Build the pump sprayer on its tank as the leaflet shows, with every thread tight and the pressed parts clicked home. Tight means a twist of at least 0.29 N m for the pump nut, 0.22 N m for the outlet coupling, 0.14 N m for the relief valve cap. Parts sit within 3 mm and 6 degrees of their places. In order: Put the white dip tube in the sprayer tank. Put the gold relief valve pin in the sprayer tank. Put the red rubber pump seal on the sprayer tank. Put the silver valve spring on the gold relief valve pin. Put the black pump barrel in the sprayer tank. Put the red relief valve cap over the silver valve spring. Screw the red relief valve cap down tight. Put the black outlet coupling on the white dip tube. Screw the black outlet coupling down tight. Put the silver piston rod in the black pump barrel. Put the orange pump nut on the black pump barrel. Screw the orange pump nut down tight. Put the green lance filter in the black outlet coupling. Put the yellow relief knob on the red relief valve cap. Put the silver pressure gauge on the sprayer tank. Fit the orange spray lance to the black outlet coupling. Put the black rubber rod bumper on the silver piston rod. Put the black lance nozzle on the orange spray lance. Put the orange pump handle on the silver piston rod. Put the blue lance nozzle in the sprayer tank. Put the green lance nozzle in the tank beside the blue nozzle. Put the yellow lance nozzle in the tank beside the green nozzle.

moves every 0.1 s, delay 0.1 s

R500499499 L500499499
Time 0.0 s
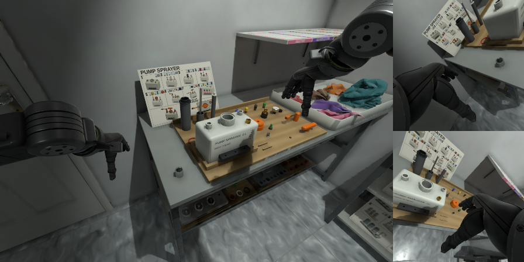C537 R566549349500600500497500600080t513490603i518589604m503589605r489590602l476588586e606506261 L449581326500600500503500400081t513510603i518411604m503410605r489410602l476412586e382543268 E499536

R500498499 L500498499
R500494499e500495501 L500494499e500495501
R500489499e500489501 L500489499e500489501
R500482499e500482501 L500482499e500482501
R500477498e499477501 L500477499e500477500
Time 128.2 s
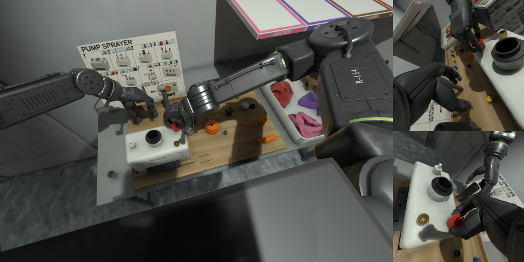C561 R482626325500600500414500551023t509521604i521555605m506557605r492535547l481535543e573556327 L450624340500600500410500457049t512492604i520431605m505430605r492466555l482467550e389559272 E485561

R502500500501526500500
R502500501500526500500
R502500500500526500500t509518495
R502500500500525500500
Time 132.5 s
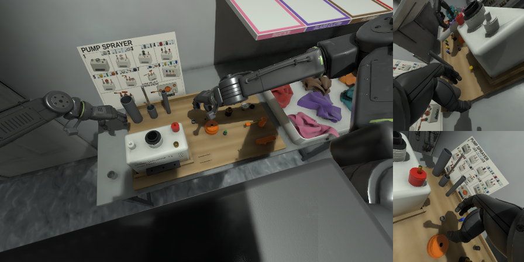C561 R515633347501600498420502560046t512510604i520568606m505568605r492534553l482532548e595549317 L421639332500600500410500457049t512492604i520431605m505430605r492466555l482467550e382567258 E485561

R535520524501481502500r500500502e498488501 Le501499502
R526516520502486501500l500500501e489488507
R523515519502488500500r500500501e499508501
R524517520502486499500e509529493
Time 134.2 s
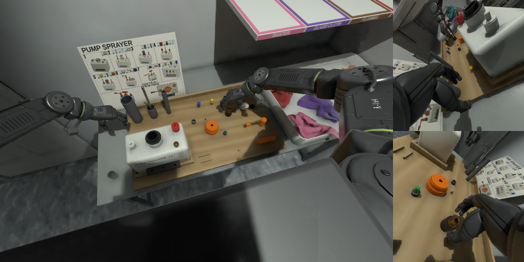C561 R541655366500600500400500508046t512510604i520568606m505568605r492534555l482532550e595569314 L421640332500600500410500457049t512492604i520431605m505430605r492466555l482467550e382567258 E485561

hold
R500499499
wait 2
R499506500
R499514500
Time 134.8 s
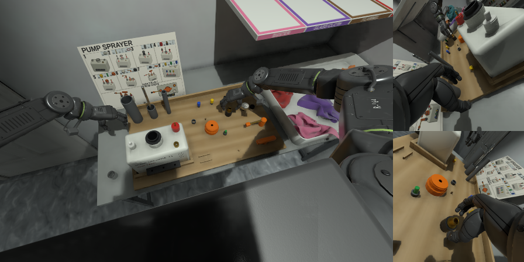C561 R541655367500600500400500508046t512510604i520568606m505568605r492534555l482532550e594569314 L421640332500600500410500457049t512492604i520431605m505430605r492466555l482467550e382567258 E485561

R499519499
R500518499
R500512499
hold
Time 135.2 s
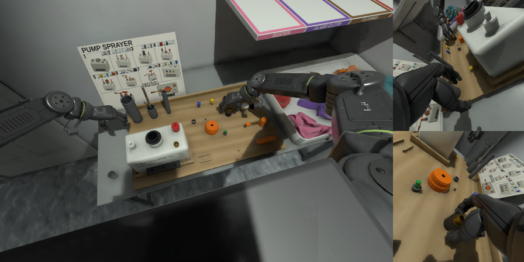C561 R541662367500600500400500508046t512510604i520568606m505568605r492534555l482532550e591574314 L421640332500600500410500457049t512492604i520431605m505430605r492466555l482467550e382567258 E485561

R500501498
hold
hold
hold
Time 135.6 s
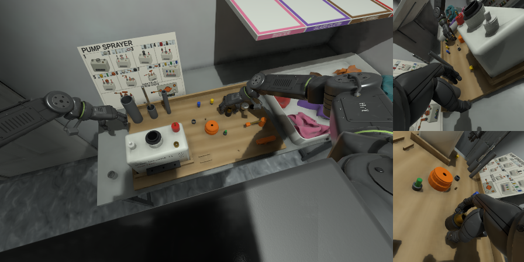C561 R541662367500600500400500508046t512510604i520568606m505568605r492534555l482532550e591574314 L421640332500600500410500457049t512492604i520431605m505430605r492466555l482467550e382567258 E485561

hold
Rt500506500i500495500m500495500
hold
Ri500495500m500495500
Rt500504500i500494500m500495500
Rt500504500i500494500m500495500
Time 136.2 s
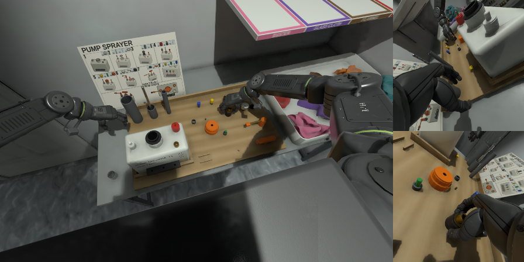C561 R541662367500600500400500508034t512516604i520562606m505563605r492534555l482532550e591574314 L421640332500600500410500457049t512492604i520431605m505430605r492466555l482467550e382567258 E485561

Ri500494500m500495500
Rt500501500m500495500
Ri500498499m500499500
Rt501510499i500495499m500497499r500500499l500501499
Rt502518496i499492498m500494498r500500497l500500498
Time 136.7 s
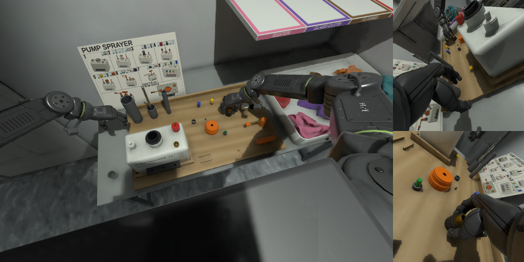C561 R541662367500600500400500508029t512516605i520558605m505559605r492534555l482533550e591574314 L421640332500600500410500457049t512492604i520431605m505430605r492466555l482467550e382567258 E485561

Rt502523494i499489497m499491497l501500498
Rt502521494l501500498
R500496499t502518495i499488497r500500498l501501498
R500491499t501515497i499490498m500493498r500500498
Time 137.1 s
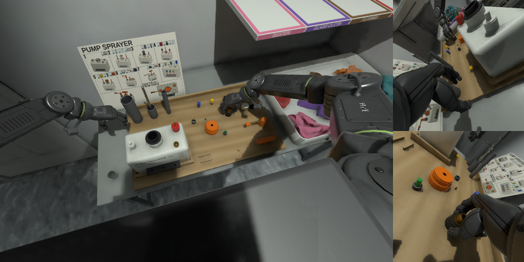C561 R541661367500600500400500508027t512519604i521558606m505558605r492534552l483533547e591574314 L421640332500600500410500457049t512492604i520431605m505430605r492466555l482467550e382567258 E485561

R500486499r500500498l500500498
R500482499r500500498l500500498
R499484499t502516496r500500498
R499490499
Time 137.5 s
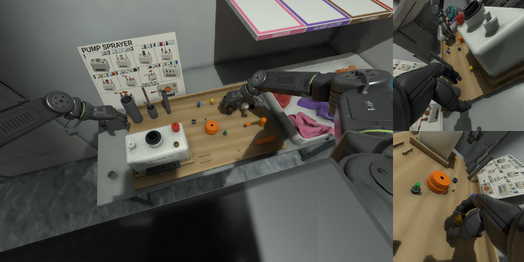C561 R541657367500600500400500508027t512518605i521557606m505558605r492534550l482533545e594571314 L421640332500600500410500457049t512492604i520431605m505430605r492466555l482467550e382567258 E485561

Rr500501498l500501499
hold
hold
R497492490500496500500
R493485480500492500500r499501499l500501499e507487499
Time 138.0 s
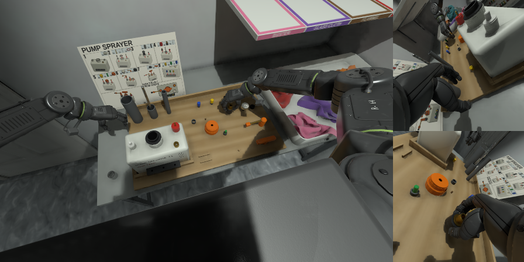C561 R540656367500600500400500508027t512518605i521558606m505558605r492535548l482534544e594570314 L421640332500600500410500457049t512492604i520431605m505430605r492466555l482467550e382567258 E485561

R487478466500488500500e512481497
R482474456500486500500t502518495i498489497m500492497
R476473448499484500500t503520495i498488497m500491497
R473473446499484500500t503522493i498487496m500490496 L500499499
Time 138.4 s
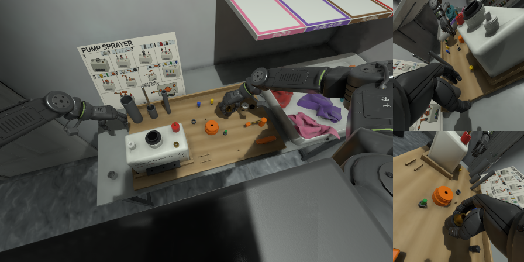C561 R535647353500600500400500491027t512518604i520558606m505558605r491536547l482535543e600563312 L421640332500600500410500457049t512492604i520431605m505430605r492466555l482467550e382566258 E485561

R469474446499484500500
R466475448499484500500e498487504
R464476449499484500500t502522494e493487508
R464476450499484500500e489487511
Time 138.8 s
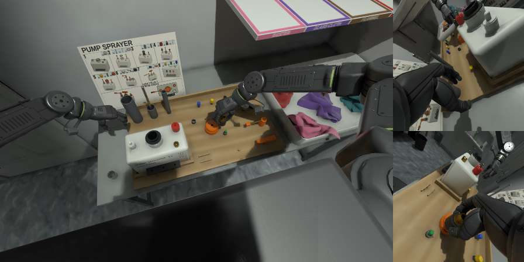C561 R525639337501600500403501475026t513518604i520557606m506557605r491536547l482535543e600558312 L421640333500600500410500457049t512492604i520431605m505430605r492466555l482467550e382567259 E485561

R464475452499483500500e485490513
R462474454499483501500e478490517
R459474456499482501500
R456475458499482500500
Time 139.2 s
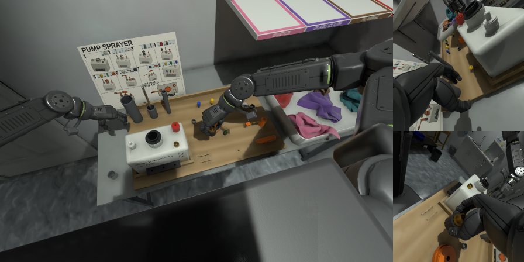C561 R512631321500600500410500456026t512518604i520557606m506557605r491536547l482535543e594554317 L421640333500600500410500457049t512492604i520431605m505430605r492466555l482467550e382567259 E485561

R452475463499482500500
R449475467499482500500e446492526
R446475471499481501500e441492524
R444475475499480501500
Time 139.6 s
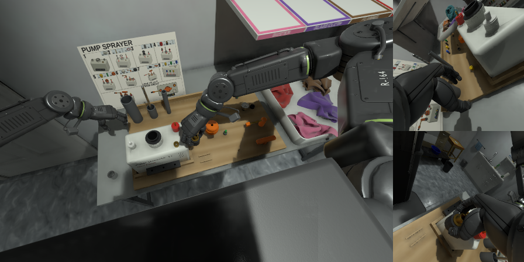C561 R495622308501600499422500437026t512518604i520557606m506557605r491536547l482535543e577550326 L421640333500600500410500457049t512492604i520431605m505430605r492466555l482467550e382566259 E485561

R442477480499480501500
R441479485499480501500
R440482492500480501500e429503506
R438484499500480501500
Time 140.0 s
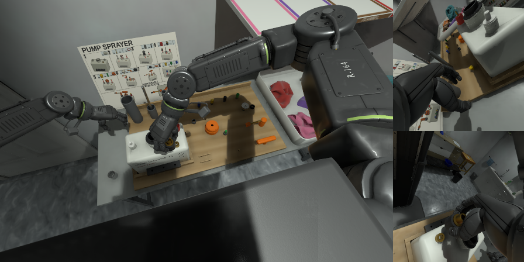C561 R475615302501600498440499420026t512518604i520557606m506557605r491536547l482535543e553551330 L421640333500600500410500457049t512492604i520431605m505430605r492466555l482467550e383567259 E485561

R437488506500479501500
R439494511500479501500
R450505512500480501500e433516482
R463516511500483501500
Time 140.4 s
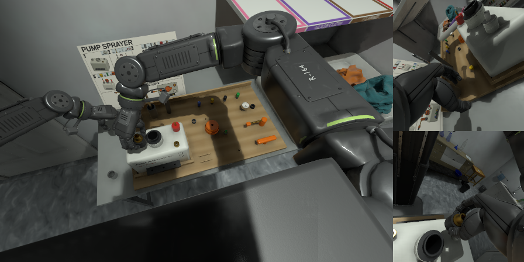C561 R451611305501600498465498406026t512518604i520557606m506557605r491536547l482535543e528554327 L421639332500600500410500457049t512492604i520431605m505430605r492466555l482467550e383566258 E485561

R480522508501489501500
R493522504
R500515502
Rt503520495i498489497m500493498
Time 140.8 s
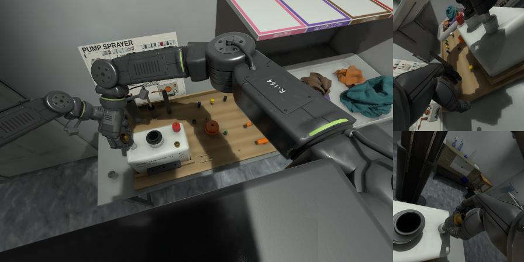C561 R445619307501600498475498403026t512518604i520557606m506557605r491536547l482535543e519560323 L421640333500600500410500457049t512492604i520431605m505430605r492466555l482467550e383566259 E485561

Rt503517496i498491497m500495498
hold
Rt502517496
hold
